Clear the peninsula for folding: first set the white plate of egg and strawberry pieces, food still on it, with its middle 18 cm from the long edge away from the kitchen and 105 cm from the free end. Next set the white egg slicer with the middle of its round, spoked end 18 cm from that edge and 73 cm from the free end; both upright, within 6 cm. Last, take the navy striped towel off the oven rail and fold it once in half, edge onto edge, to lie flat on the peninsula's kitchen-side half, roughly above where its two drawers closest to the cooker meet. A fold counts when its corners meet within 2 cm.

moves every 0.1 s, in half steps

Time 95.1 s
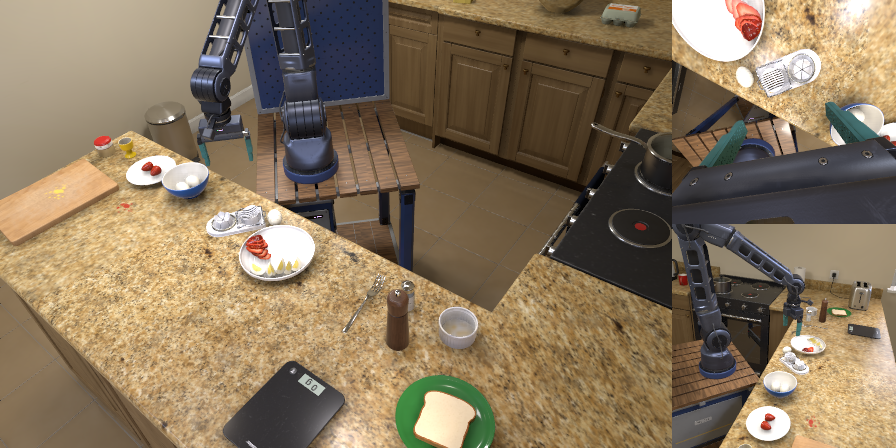C542 R410712558500600500401500490110e450596662

R500500500500500500460
R509506494500500500460
R525514483500498500460
R548526466500496500460
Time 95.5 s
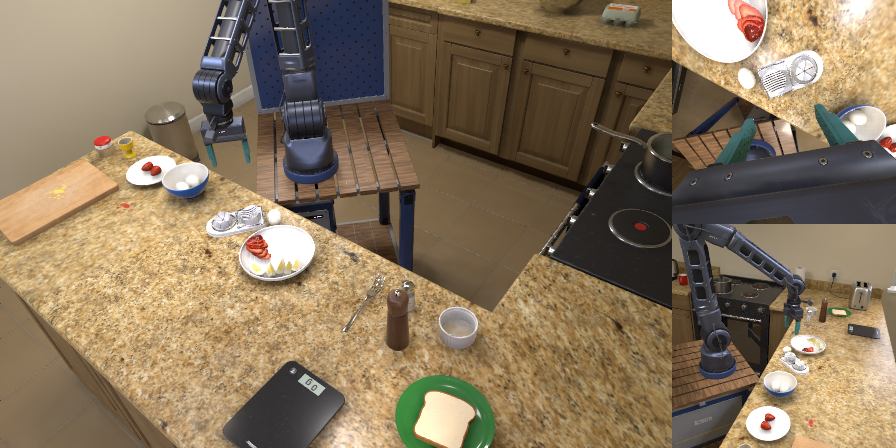C542 R411713557500600500401500489082e450595661

R568536452500494500460
R584544439500492500465
R593550433500490500500
R598552430500490500500
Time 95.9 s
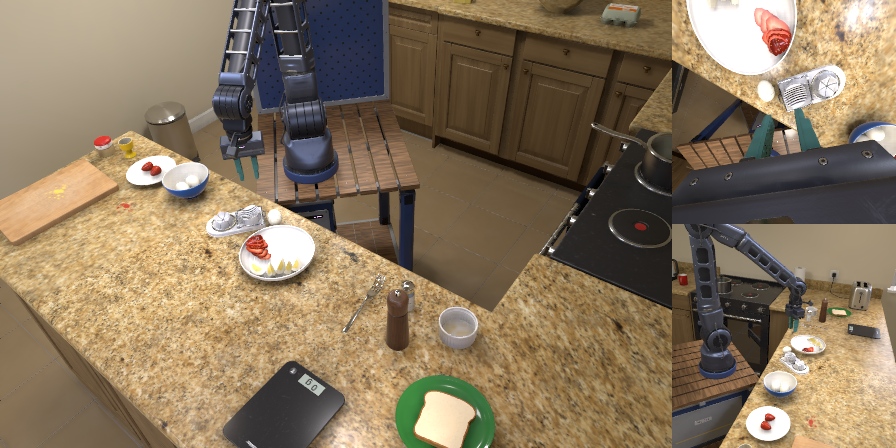C542 R426721547500600500401500485030e451594651

R598554430500490500500
R598552430500492498500
R598552430500492498500
R598552430500492498500
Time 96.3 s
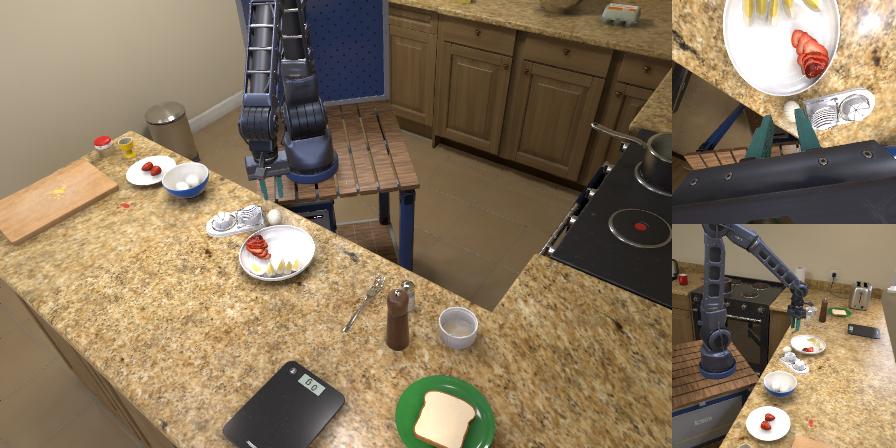C542 R443730535500600501402500480030e455594635

R601554431500490500500
R597552432498490500500
R590548438498492500500
R575540447498494498500
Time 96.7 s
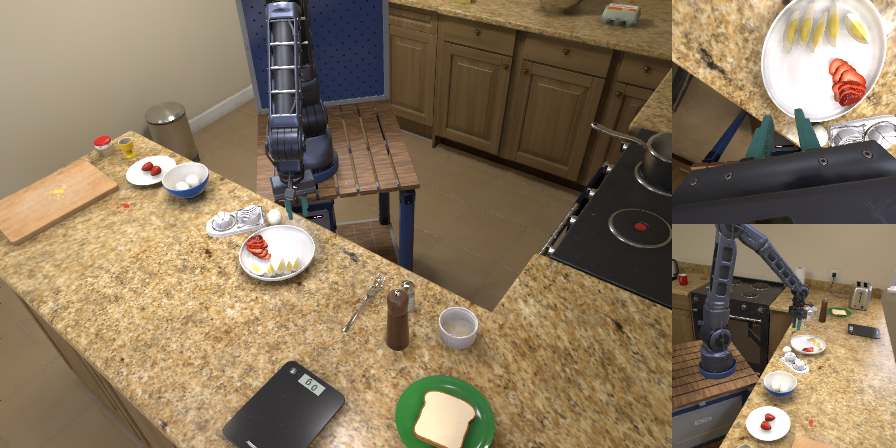C542 R459739524499600500403499475030e460596619

R557530458500494498500
R538520474
hold
R507504495
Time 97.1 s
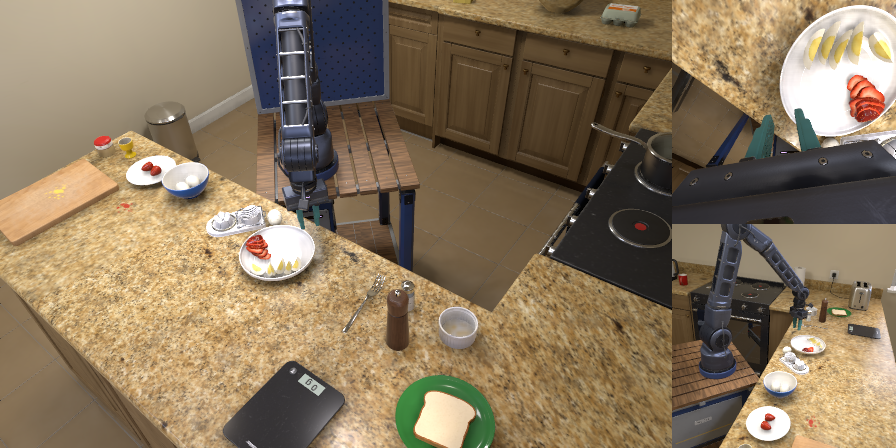C542 R465742520500600501404500472030e464598611

hold
hold
hold
R500514500
R500530498
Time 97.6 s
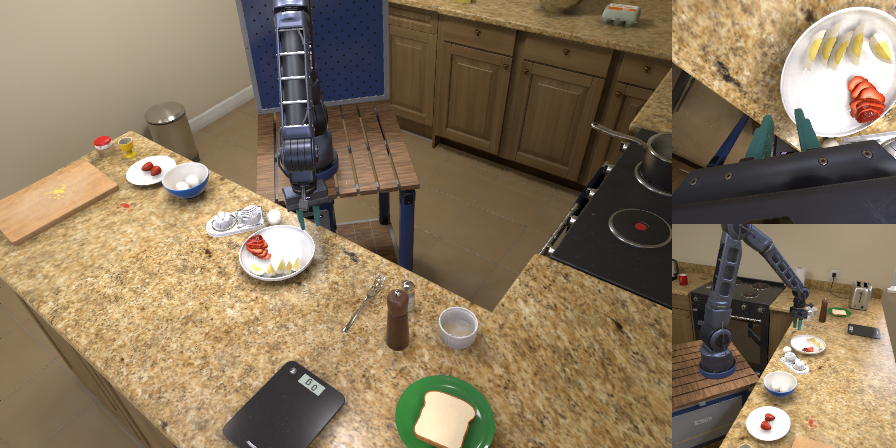C542 R465742519500600500404500472030e464598611

R500548498
R500556498
R502554500
R502546500
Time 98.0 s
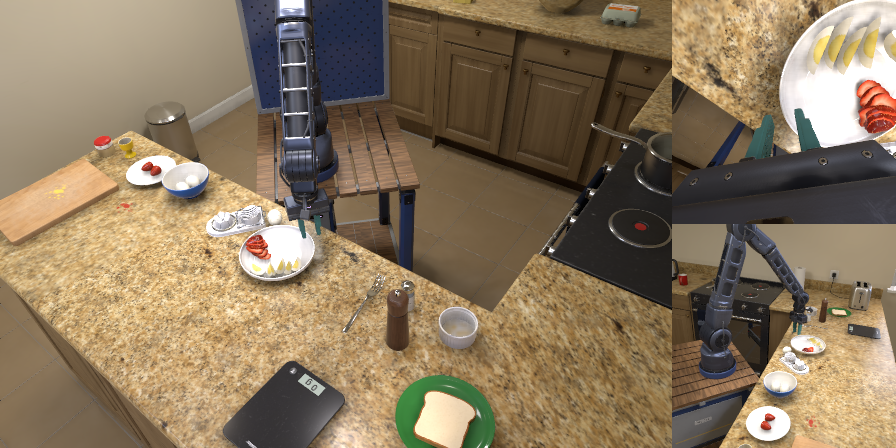C542 R465751519500600501404500472030e466600604

R502538500
R500530500
R500520500
hold
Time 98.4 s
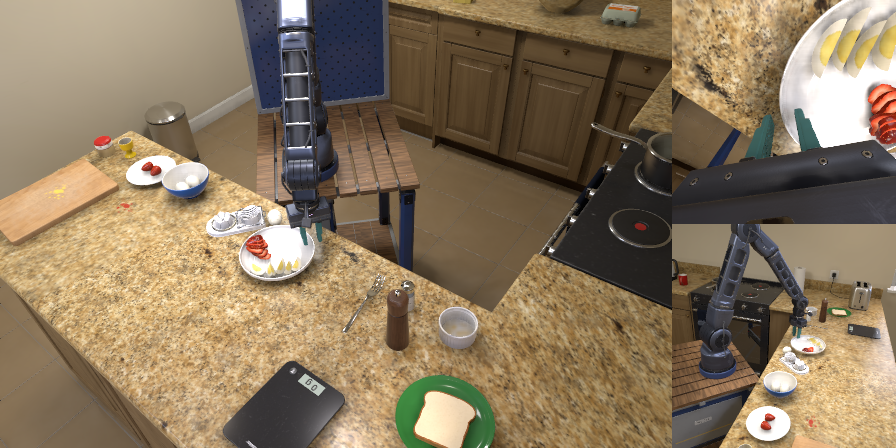C542 R465757519500600500404500472030e467602599

hold
hold
R500500500498500500470
hold
hold
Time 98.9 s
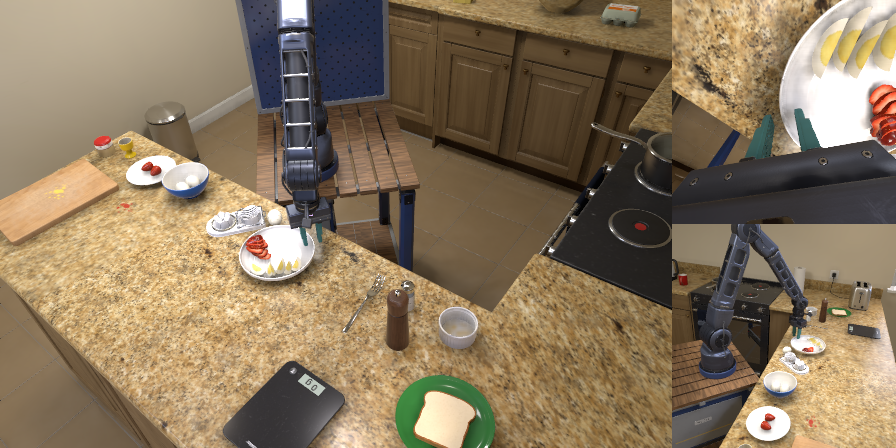C542 R465757519500600500404500472019e467602599

hold
hold
hold
hold
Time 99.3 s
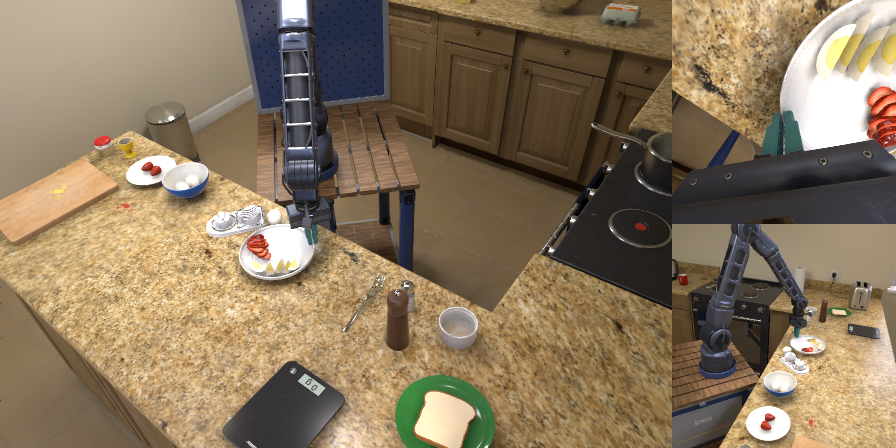C542 R465757519500600499404499472004e467602599

hold
R491500485
R483500467
R472500442
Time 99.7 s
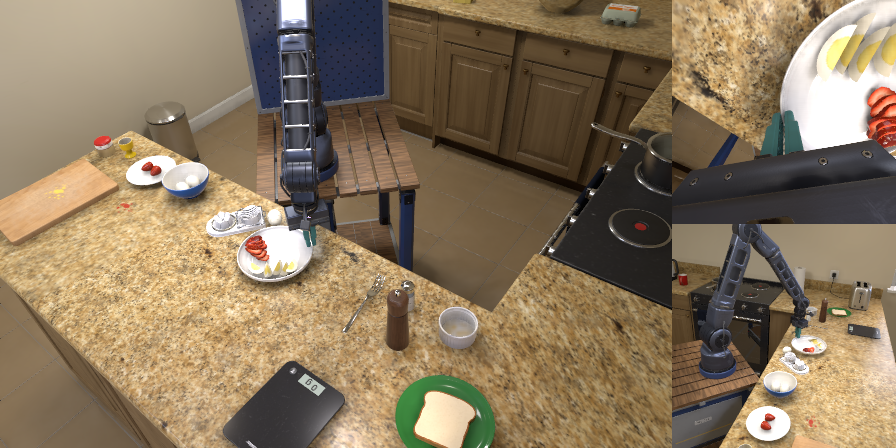C542 R464757517500600499404499473004e467602598

R465500425
R459500414
R458500408
R455500405
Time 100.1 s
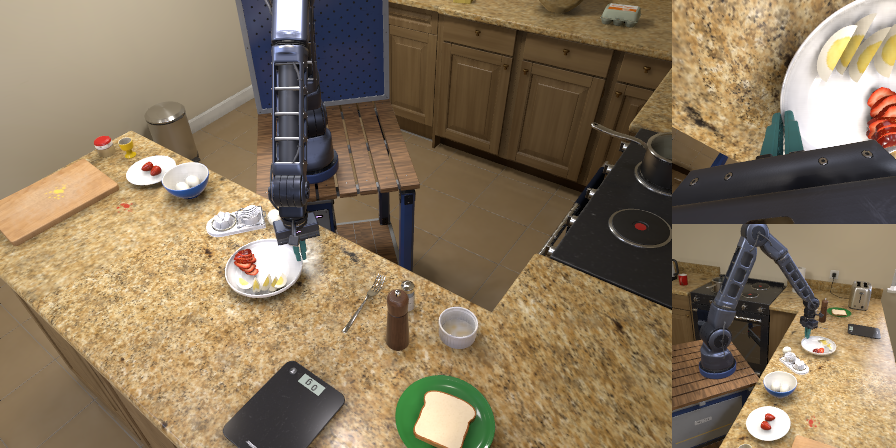C542 R458757504500600500404500473004e466606588

R455500405e495532432
R453500405
R455500405
R455500405
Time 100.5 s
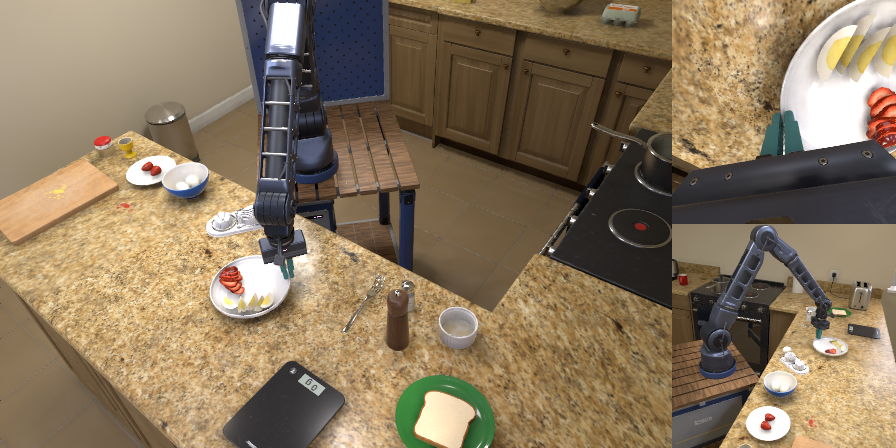C542 R451757488500600500404500473004e465611577

R455500405
R457500404
R455500405
R457500402
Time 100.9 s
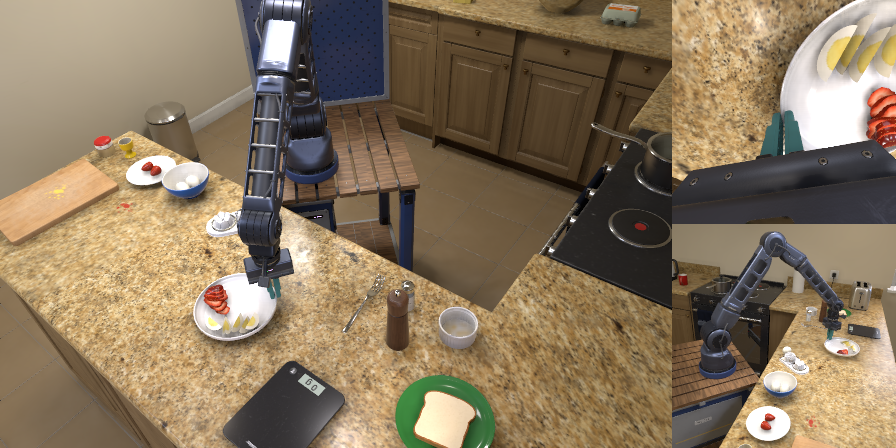C542 R442757470500600500404500473004e463618566

R455500405
R455500405
R455500407
R458500412
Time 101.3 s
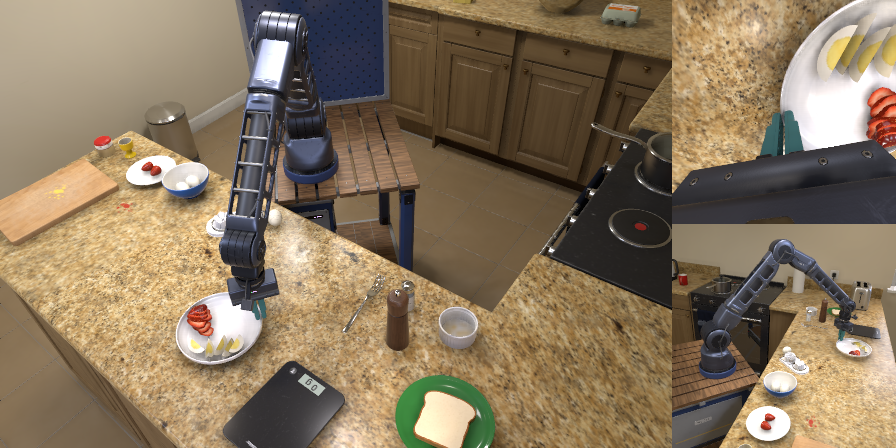C542 R435757454500600500404500473004e459626556

R464500421
R470500439
R479500455
R487500474
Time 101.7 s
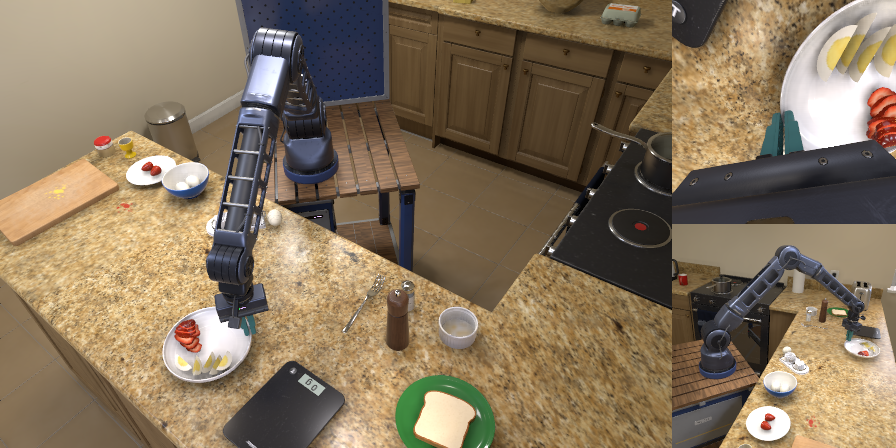C542 R430757444500600500404500473004e456633548

hold
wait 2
R500500500500500498526
hold
hold
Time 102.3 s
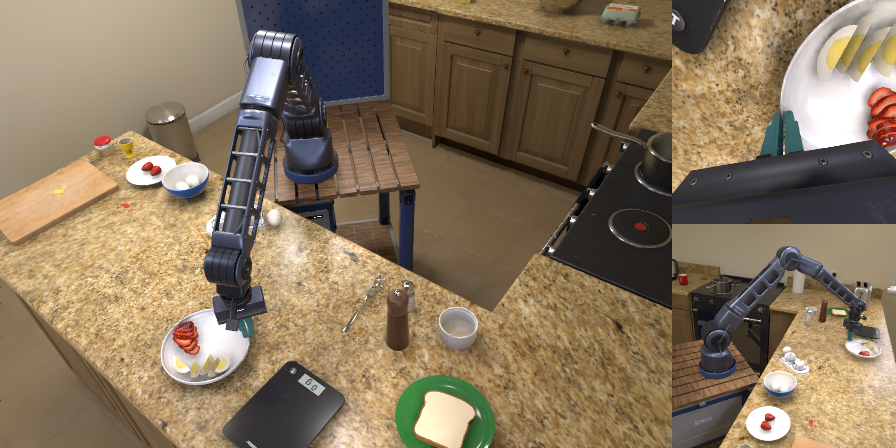C542 R430757443500600500404500473004e456634547

hold
hold
hold
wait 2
R500478500500500500540
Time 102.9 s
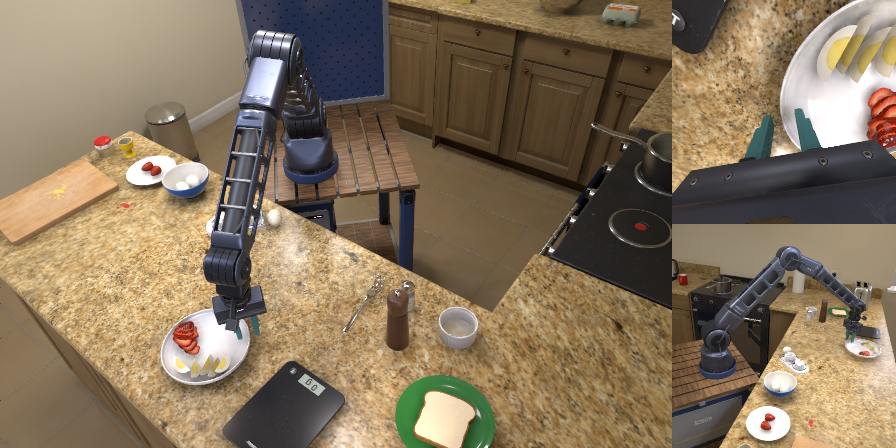C542 R430757443500600500404500473030e456634547

R500454500500500500540
R499422506500502500540e512470530
R497406517500508500540
R490416545500520500540
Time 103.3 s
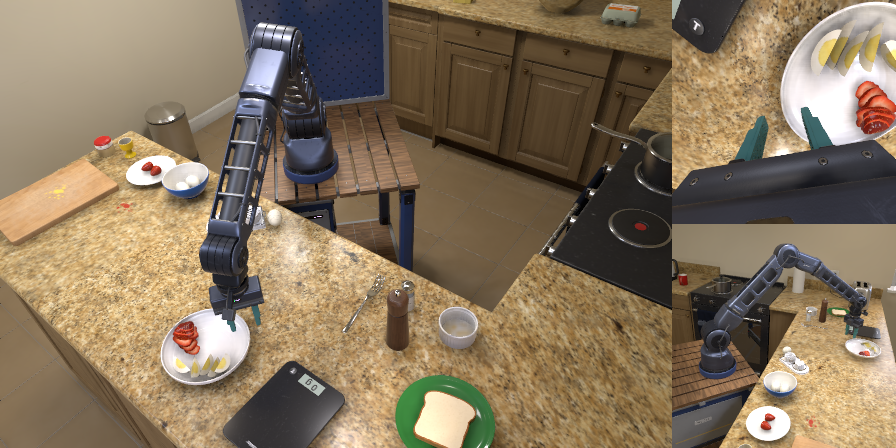C542 R430749443500600500404500473047e457630551

R484442572500532500540
R480472594500540500540
R479488602500544500500
R476496605502546500500
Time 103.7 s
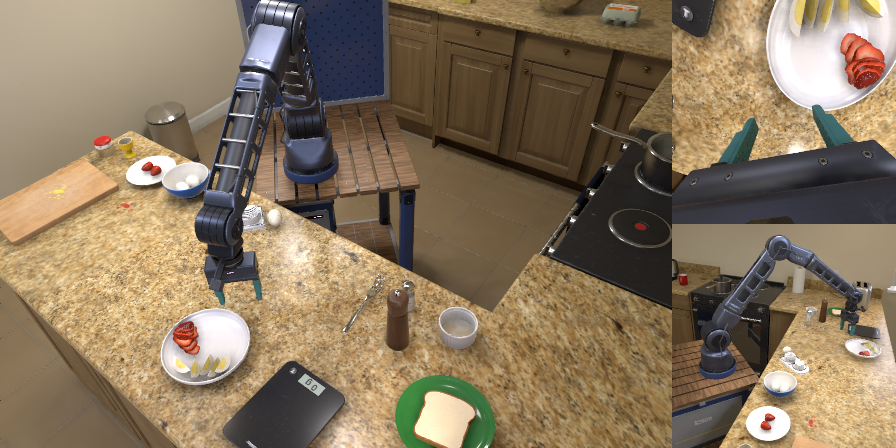C542 R427740455500600499400500491076e458621563

R476498605502546500500
R476500605502546500500
R477500604500546500500
R476500605500546500500
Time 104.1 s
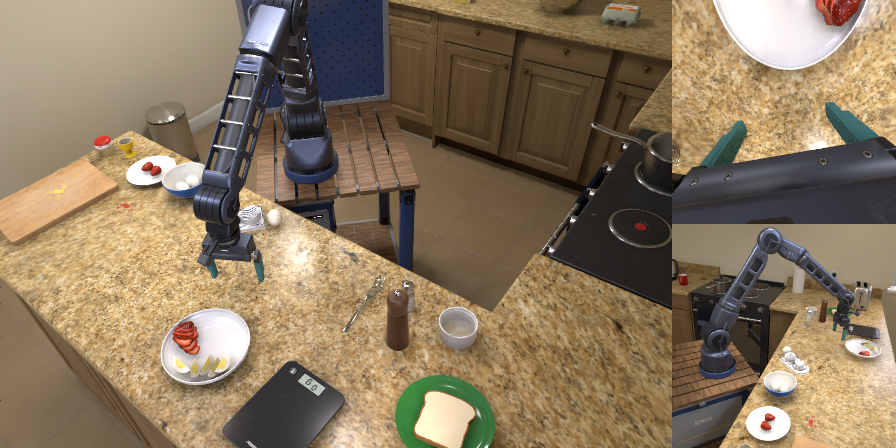C542 R423739472500600500402500518110e459613574

R477498604500546500500
R477498604502544500500
R477498604502546500500
R477500604502544500500
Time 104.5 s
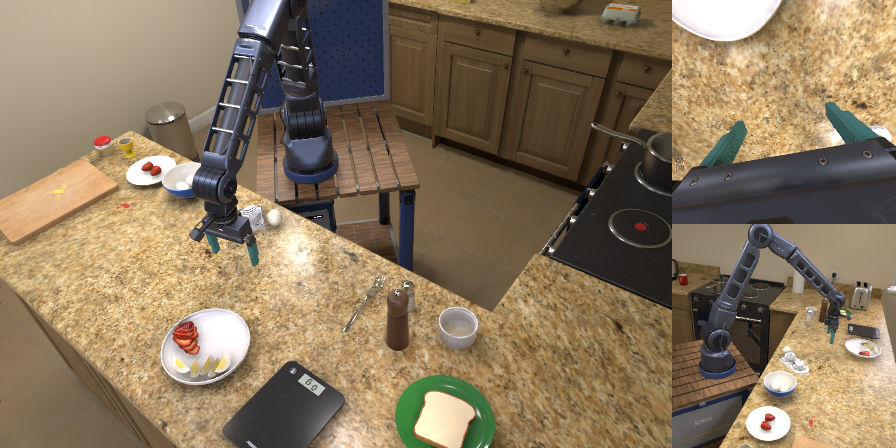C542 R418739492500600500411501546110e459607585

R477500604502546500500
R477500604502546500500
R476500605500546502500
R476500605500546502500
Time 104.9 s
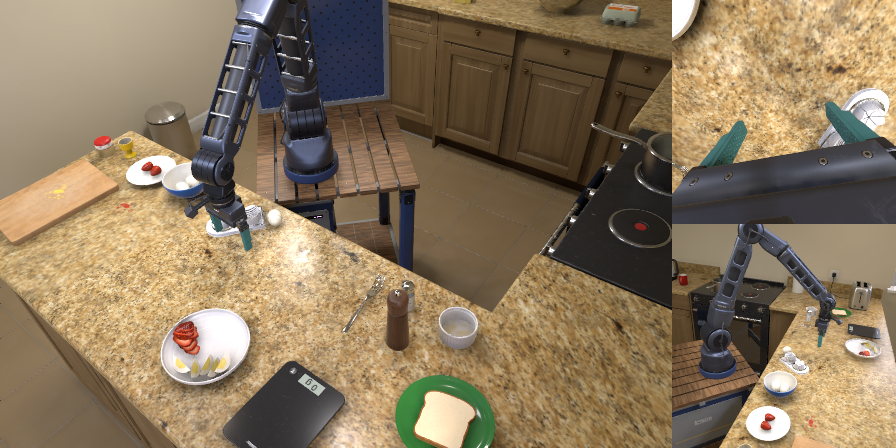C542 R415739507500600500425501566110e459602597

R477500604500544500500
R477498604502544500500
R477498604502546500500
R477498604502546500500
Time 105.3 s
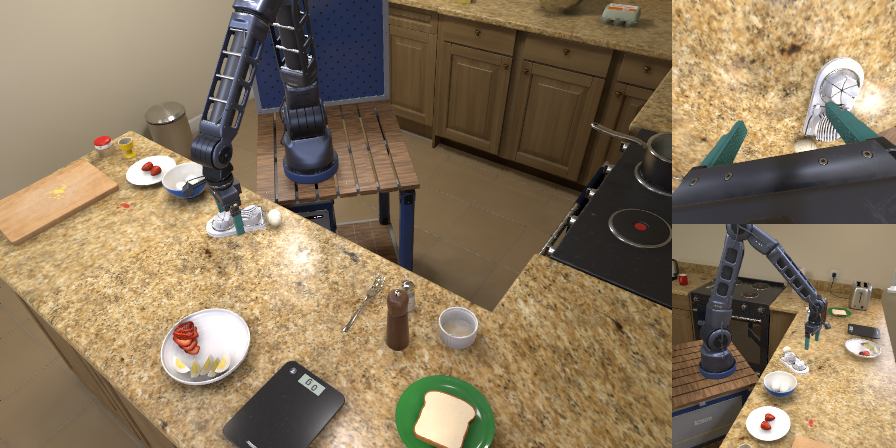C542 R410739527500600500447500585110e457598609

R477500602500546500500
R478500598500542500500
R481500589500538500500
R484500572502530500500
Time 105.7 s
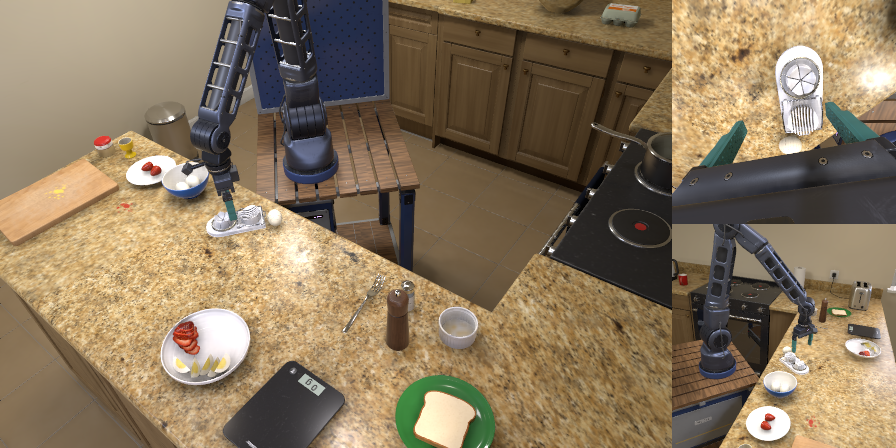C542 R406739544500600500471500596110e454596623

R488500553502524500500
R494500530
hold
hold
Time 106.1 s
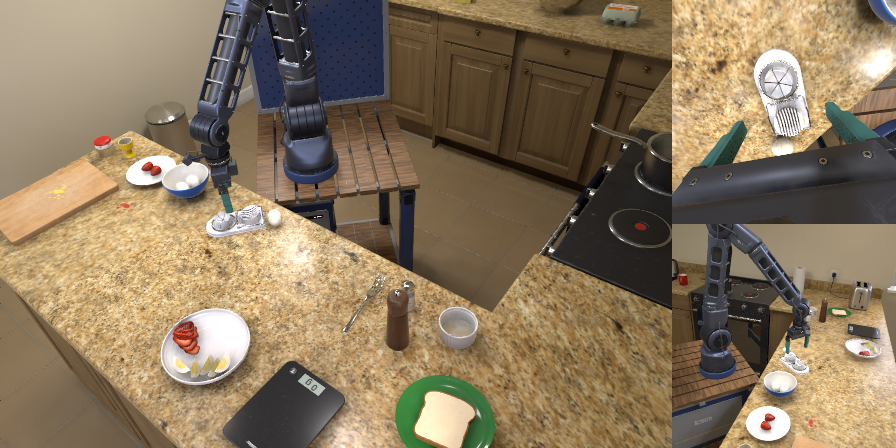C542 R405739550501600500481500598110e452595628

hold
R500516502
R498536502
R496564503500500502500
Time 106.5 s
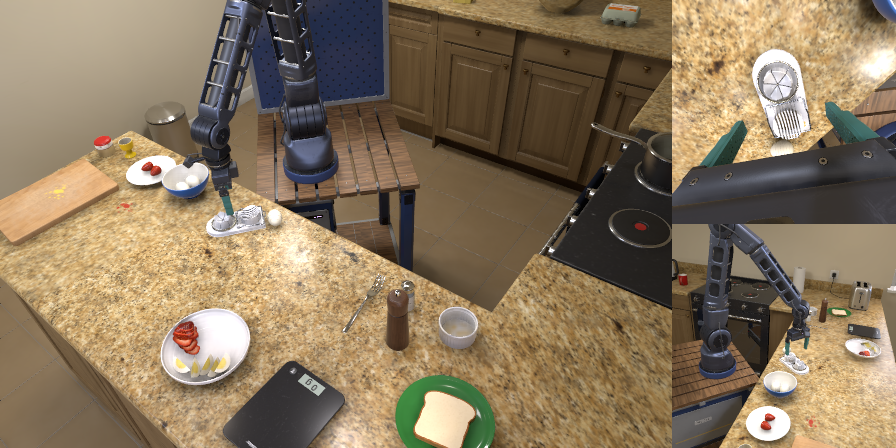C542 R405743551500600501481500598110e453595626

R496580503
R498584502e513518402
R498576500
R498560502
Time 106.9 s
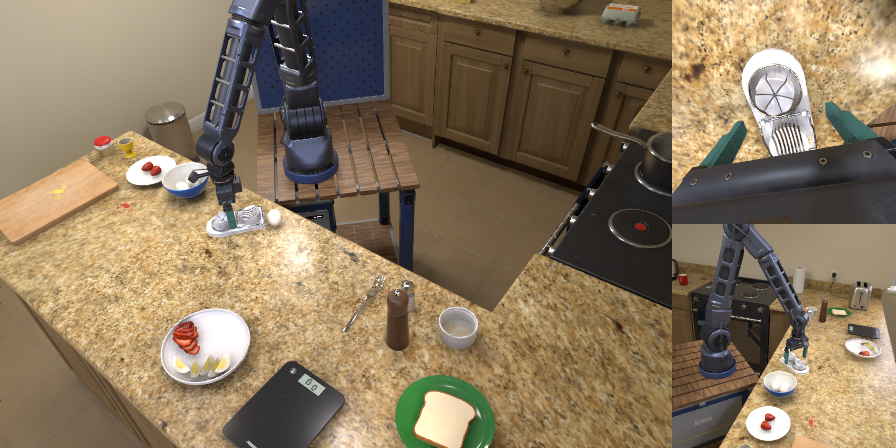C542 R404755551500600501481499598110e455598611

R498546500498500500500
R500534500
R500528500
R500518500
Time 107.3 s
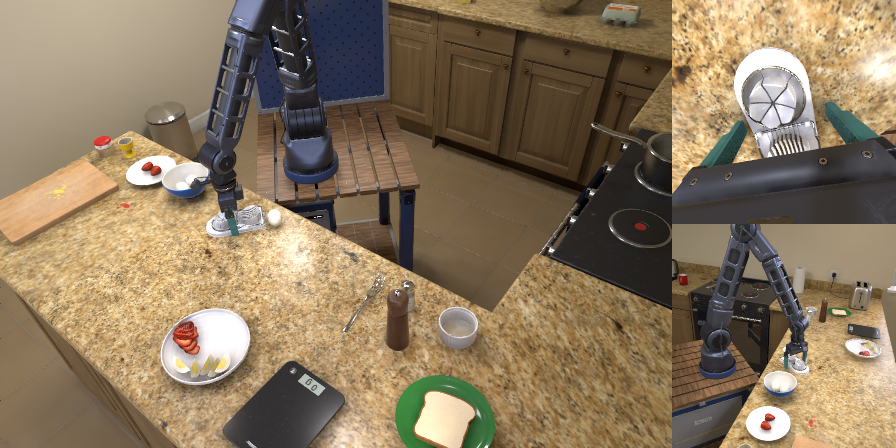C542 R404762551500600500481500598110e454600603

R500510500
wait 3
R500498500500500500460
R500500500500500500460
R500500500500500500460
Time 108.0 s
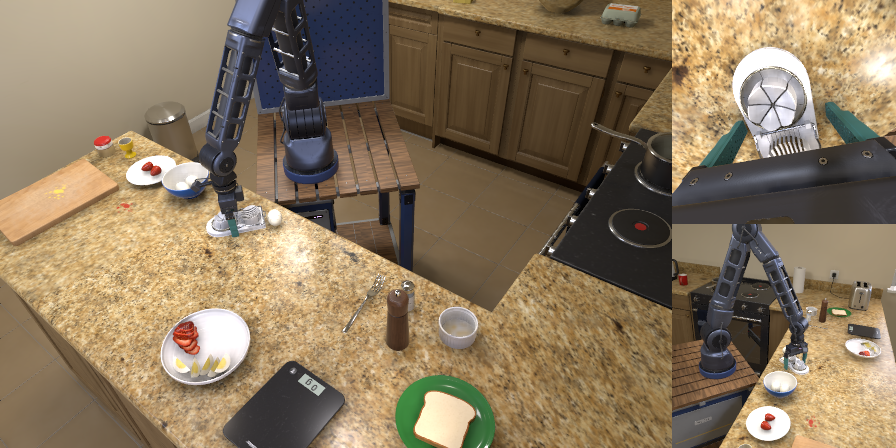C542 R404763551500600500481500598110e454601601

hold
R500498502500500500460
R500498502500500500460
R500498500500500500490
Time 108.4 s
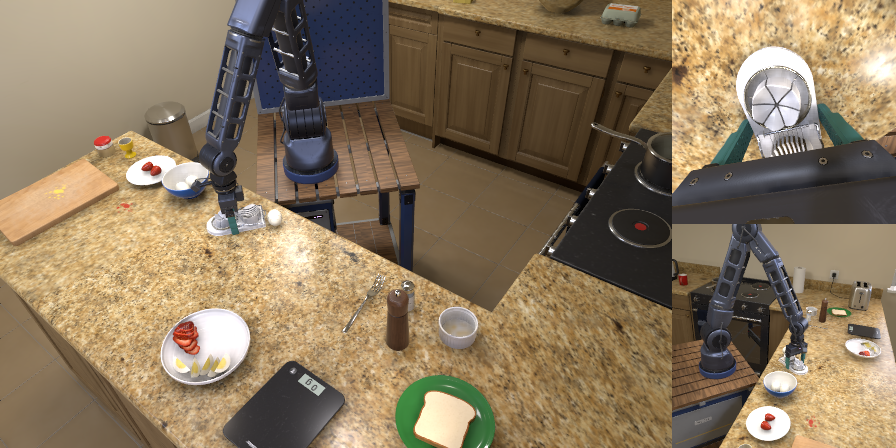C542 R404763551500600500481500598089e454601601

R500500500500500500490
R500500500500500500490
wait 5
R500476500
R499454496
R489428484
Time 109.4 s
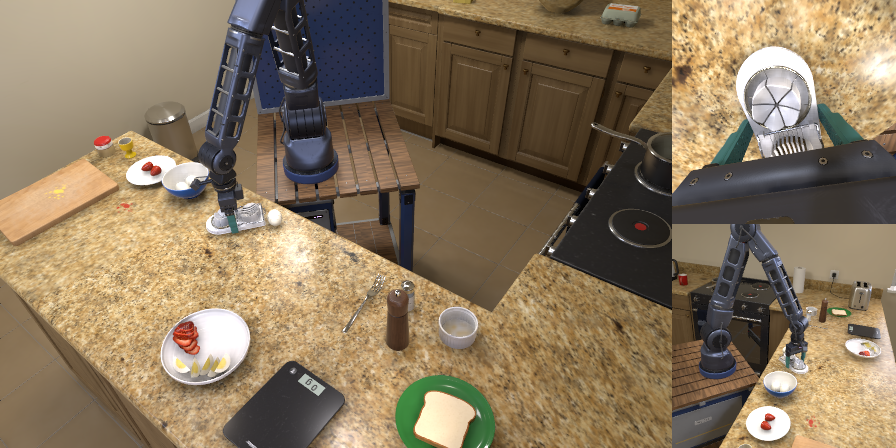C542 R404760551500600500481500598089e454600605

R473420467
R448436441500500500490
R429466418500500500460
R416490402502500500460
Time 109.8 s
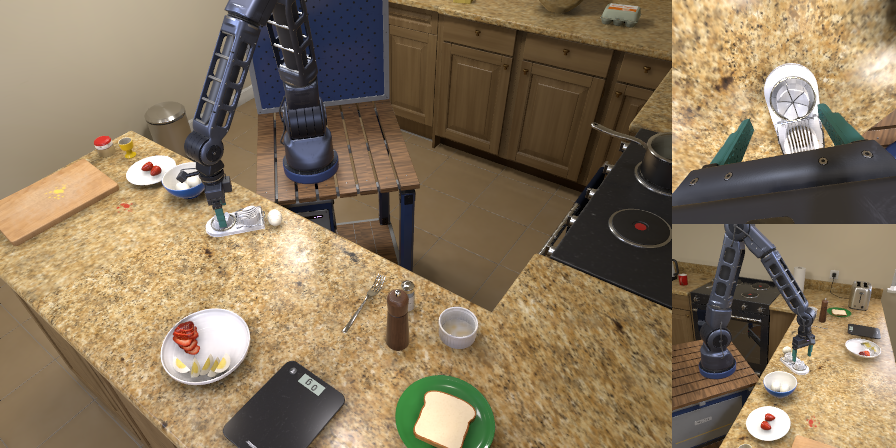C542 R399750545500600500481500598090e454599607

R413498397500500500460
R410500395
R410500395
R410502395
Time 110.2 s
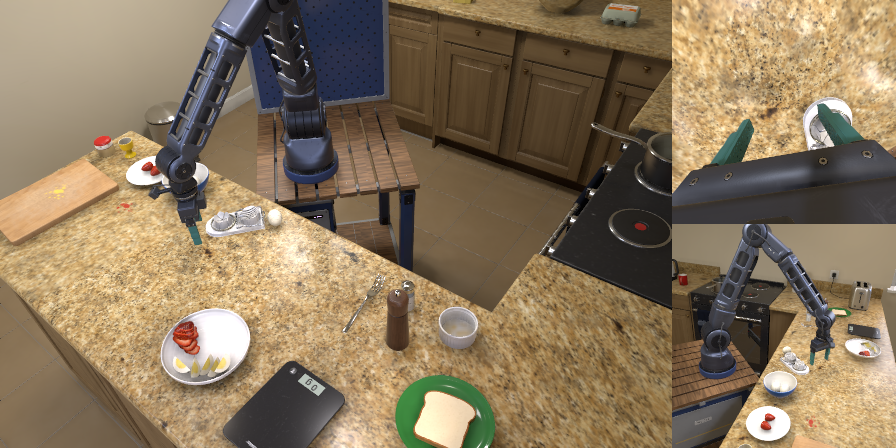C542 R383749525500600500481500598090e451606588

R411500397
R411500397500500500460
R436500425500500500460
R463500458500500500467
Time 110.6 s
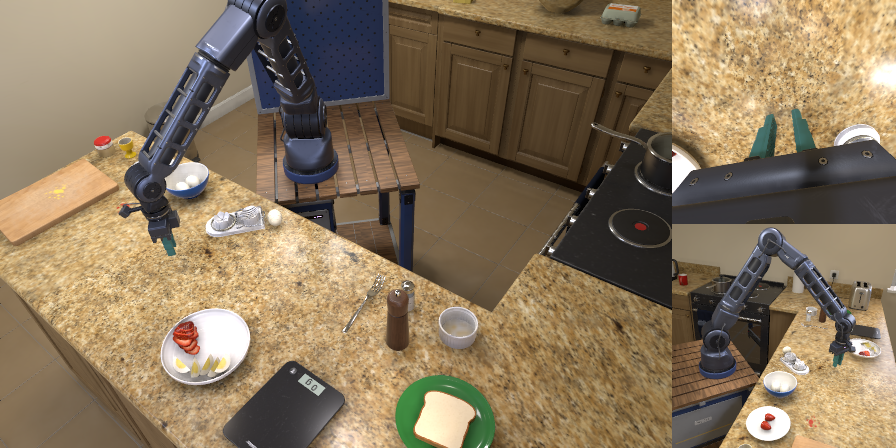C542 R368749508500600501481499598012e445615572

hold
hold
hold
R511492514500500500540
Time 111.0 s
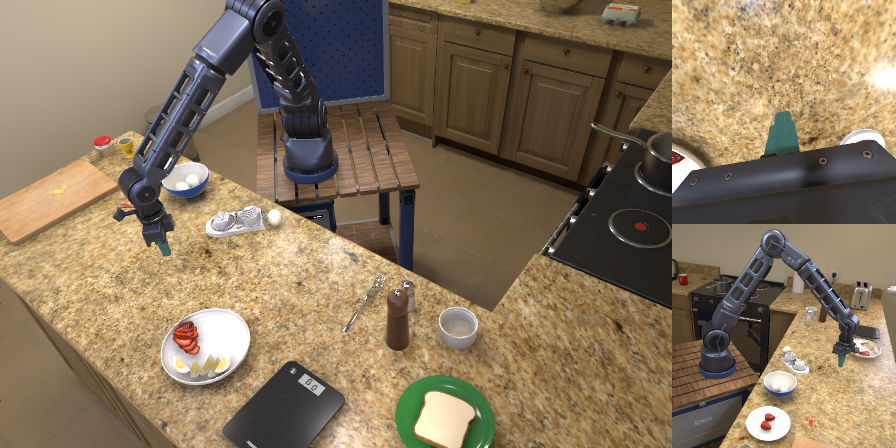C542 R367749507500600500481500598000e444616571

R524482530500500500540
R543470553500500500540
R558466568500500500540
R569470584500500500540
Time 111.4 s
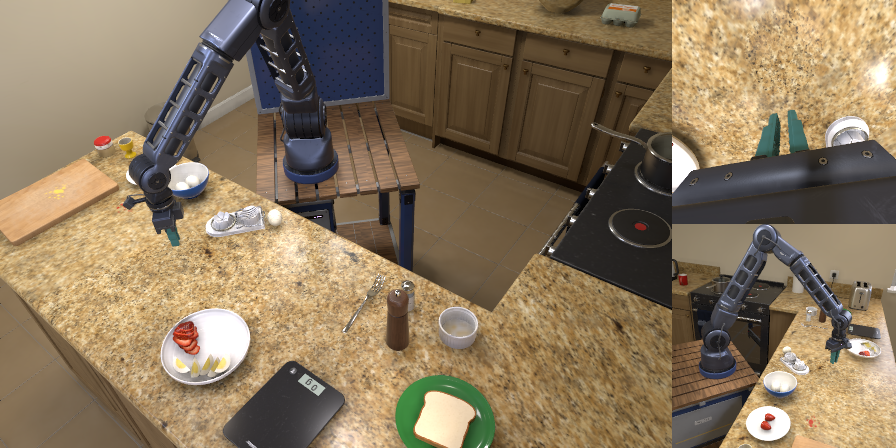C542 R374745516500600500481500598023e447610579

R579480591500500500540
R581488594500500500540
R584494596500500500540
R584496596502500500537
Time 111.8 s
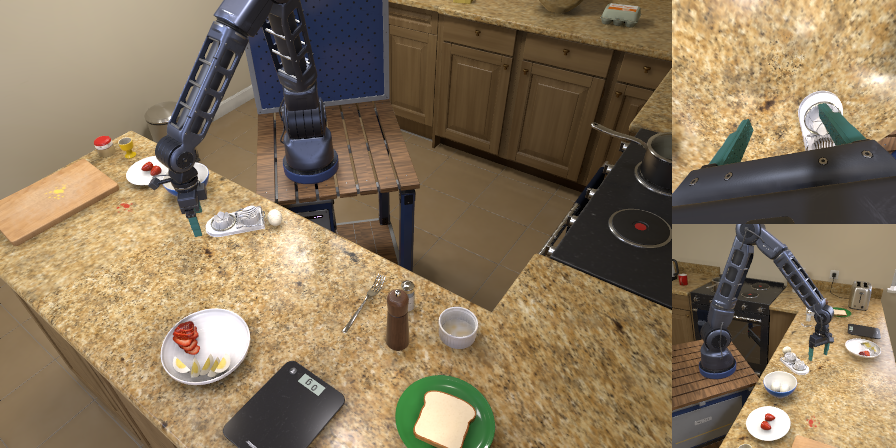C542 R386743529500600500481500598092e452602597

R584496596
R579496591
R571496582
R555498565
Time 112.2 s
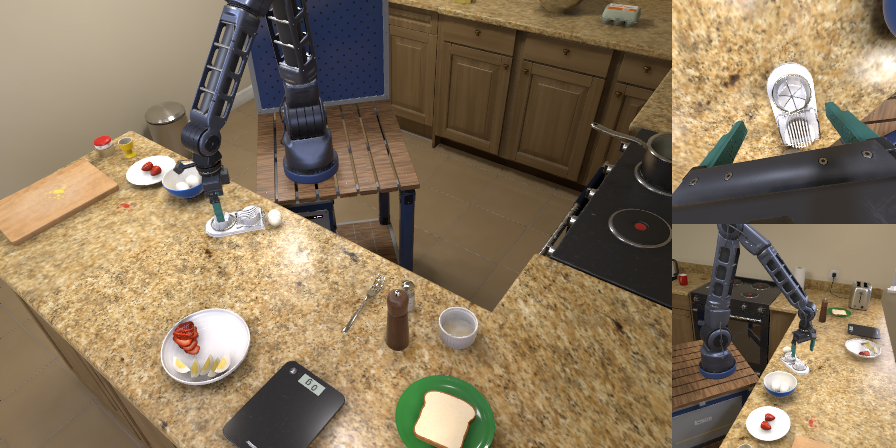C542 R399742545499600500481500598110e454597617

R542498547500500498500
R523498526
R511498512
hold
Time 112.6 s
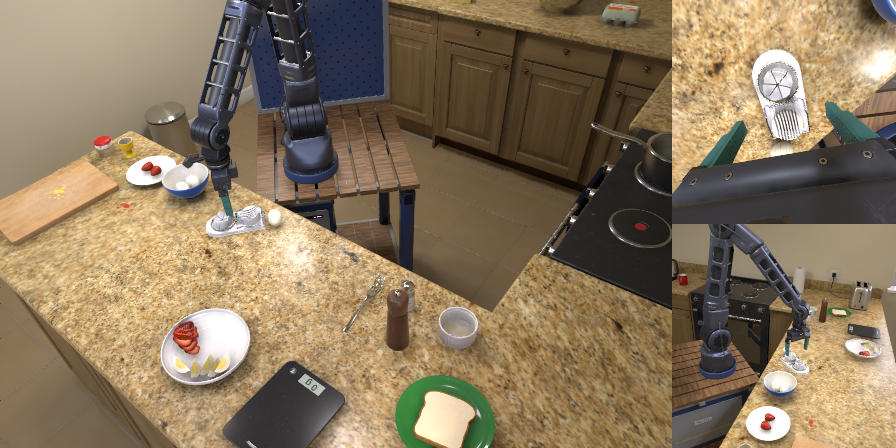C542 R404742551500600500481500598110e453595626

hold
hold
R500522500
R500546498
R500574498
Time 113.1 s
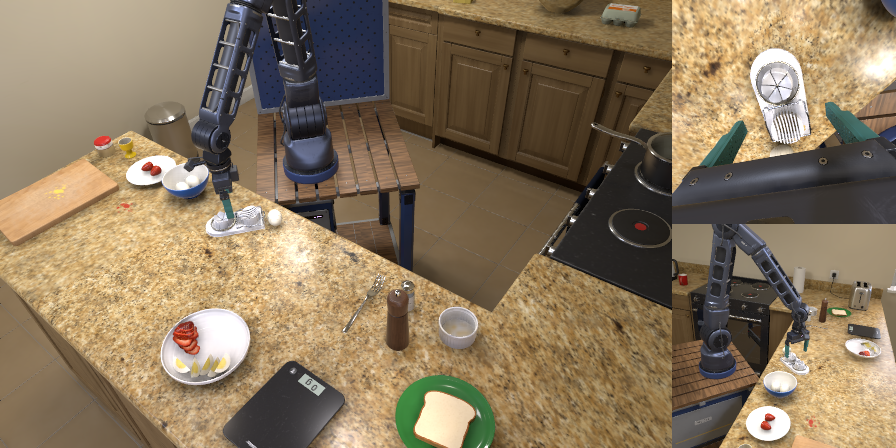C542 R404746551500600500481500598110e453596623

R500586498500500502500
R500582498
R500568500
R498550500
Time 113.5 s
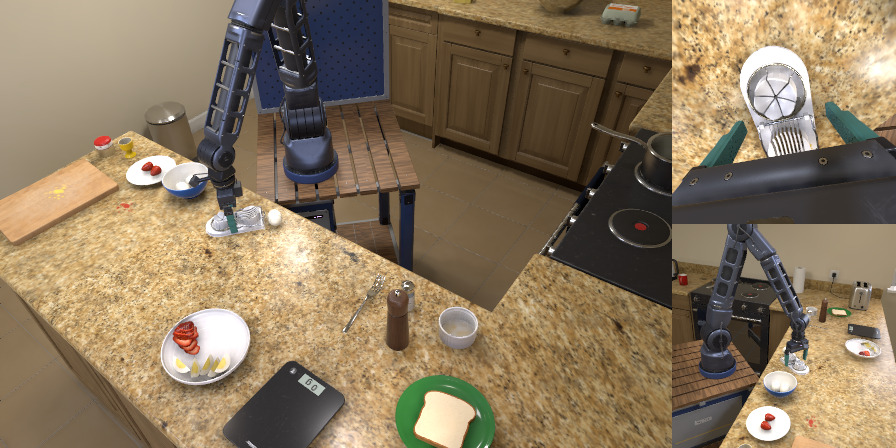C542 R404759551500600500481500598110e454599606

R500536500
R500522500
hold
hold
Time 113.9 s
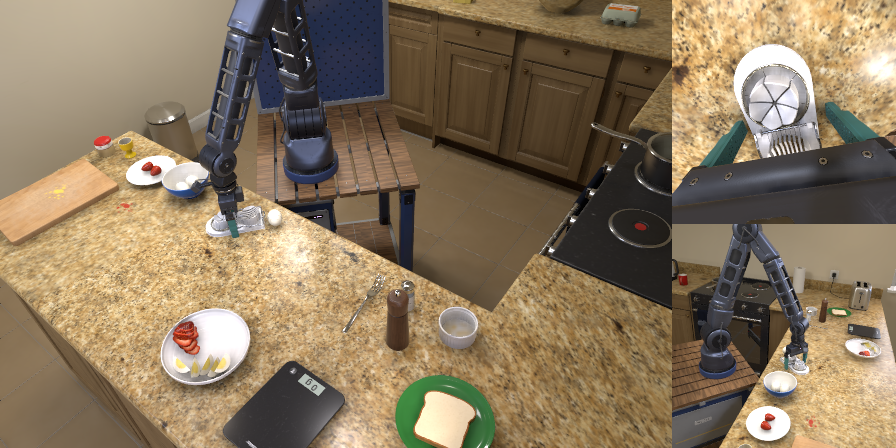C542 R404763551500600500481500598110e454601601

hold
R500500500500500500460
R500500500500500500460
R500500500500500500460
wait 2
R500500502500500500460
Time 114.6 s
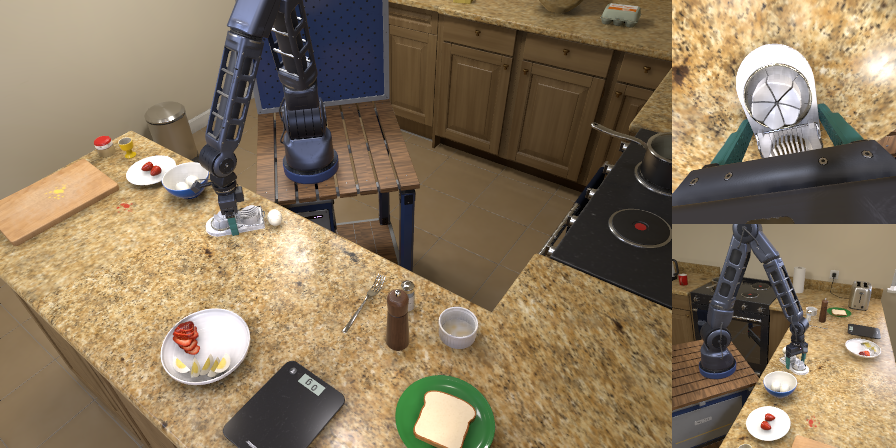C542 R404763551500600500481500598089e454601601

R500500502500500500490
R500500502500500500490
R500500500500500500490
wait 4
R492492489
R482486479
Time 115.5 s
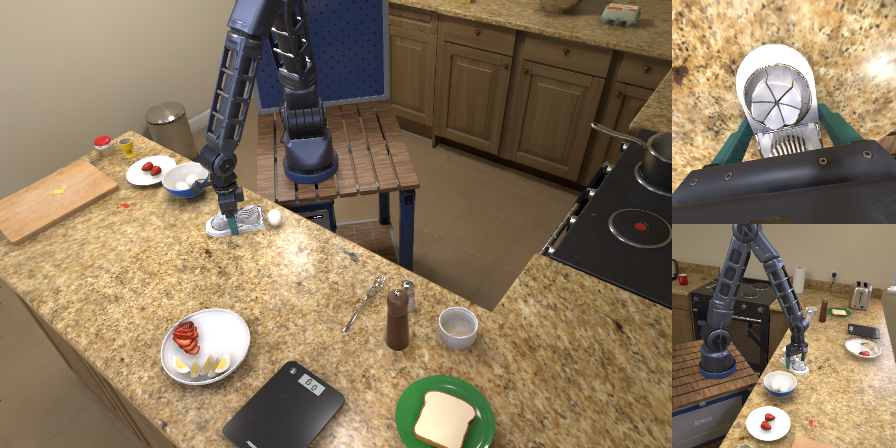C542 R404763550500600500481500598089e454601601

R466486460
R452490444
R439496426
R426498414
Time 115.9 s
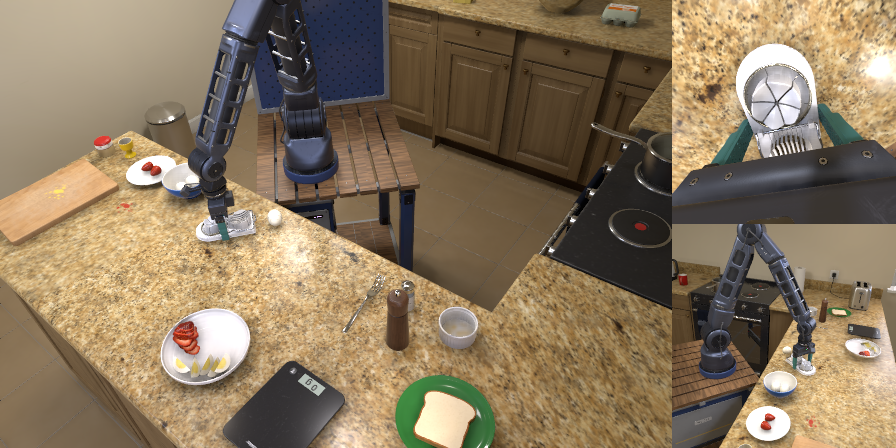C542 R399762544500600500481500598089e452603595

R419498408
R416498404
R415498400
R416500402
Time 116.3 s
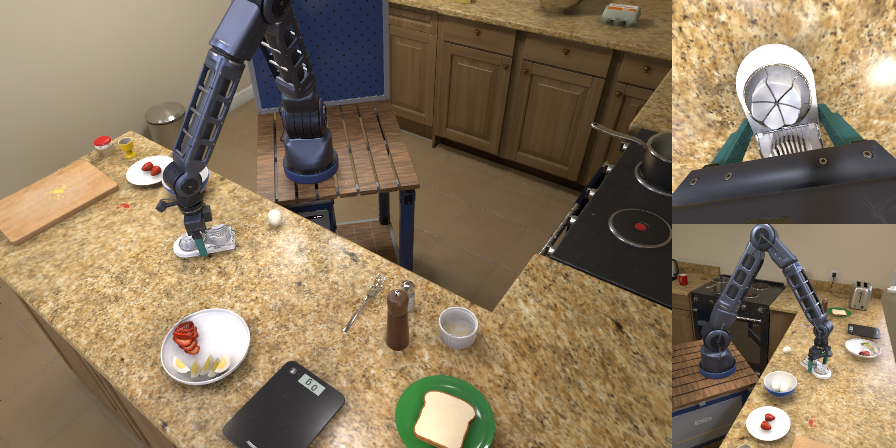C542 R384761526500600501481499598089e448610581

R416500402
R416500402e467552423
R416498402e465554423
R416498402
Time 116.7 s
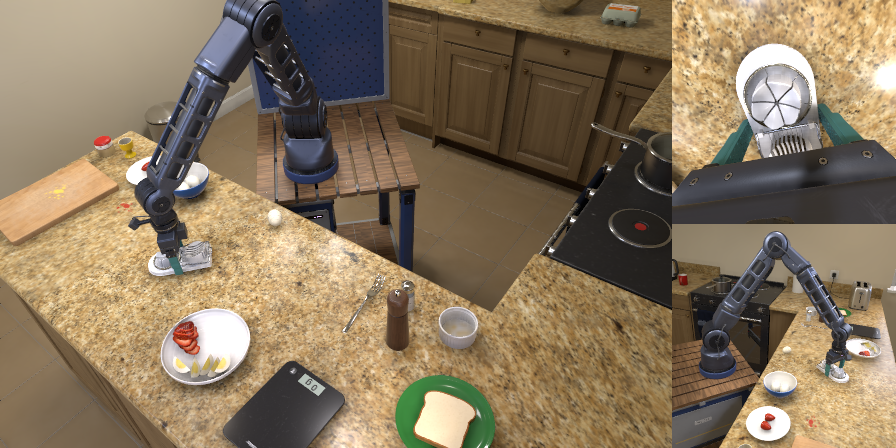C542 R369761510500600501481499598089e442618567

R419498406
R424500411
R434502425
R447504439
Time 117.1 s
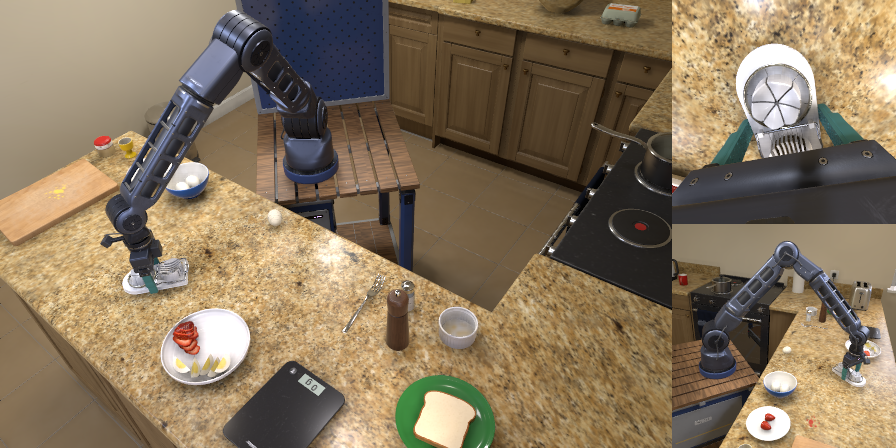C542 R356762494500600501481499598089e435628556

R461506455
R473510467
R484508481
R492504491
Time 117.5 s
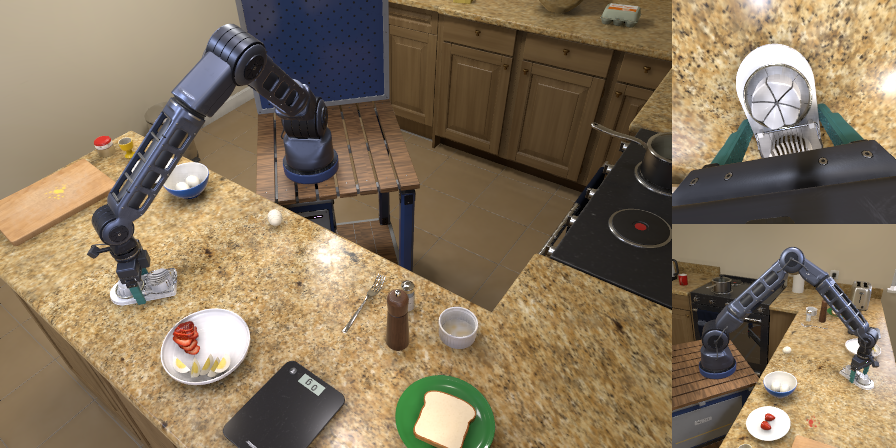C542 R351763488500600500481500598089e432633552

hold
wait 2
R500500500500500500521
hold
hold
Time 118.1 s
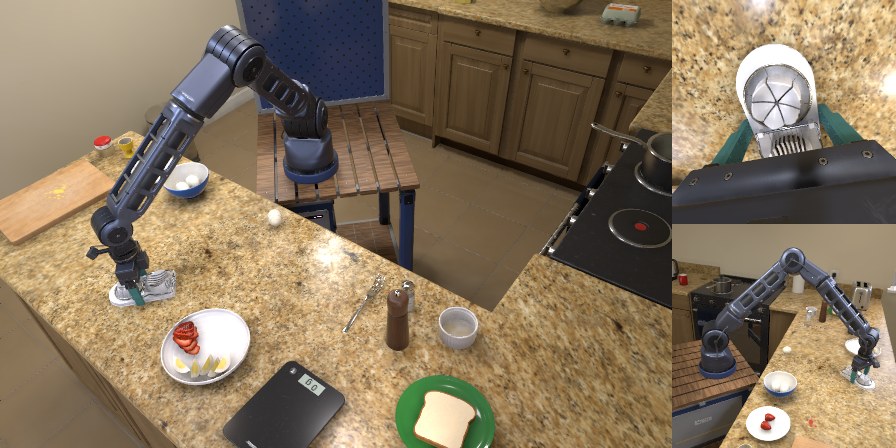C542 R351763487500600500481500598089e431633551

hold
hold
hold
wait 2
R500476500
